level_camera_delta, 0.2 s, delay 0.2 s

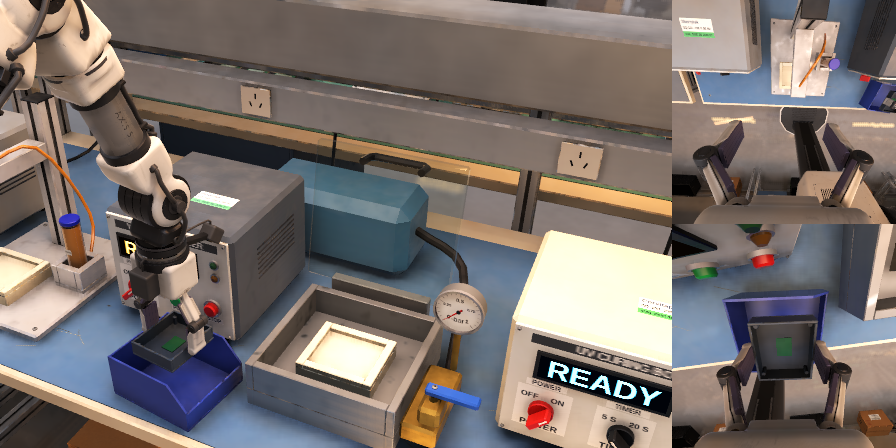R -219 636 772, 0 100 0, 85 0 -53, 72. L -600 331 1032, 0 100 0, 91 0 -42, 96. Camera 1586, 1 51 86, 100 -1 0

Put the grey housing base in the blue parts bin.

R500562500500501500490 L501501501500500500500
